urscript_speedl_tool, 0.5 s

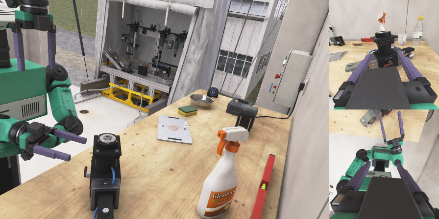R -333 195 663, 0 100 0, -50 0 -87, 80. L -197 396 570, 98 6 -16, -16 1 -99, 80. Camera 507, 6 39 92, 99 -15 0

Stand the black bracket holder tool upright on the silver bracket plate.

speedl(in_tool([0.000, 0.000, 0.000, 0.00, 0.00, 0.00]), a=5) # right
rq_move(0) # right
speedl(in_tool([0.001, 0.002, 0.127, 0.00, 0.00, -0.02]), a=5) # left
rq_move(0) # left
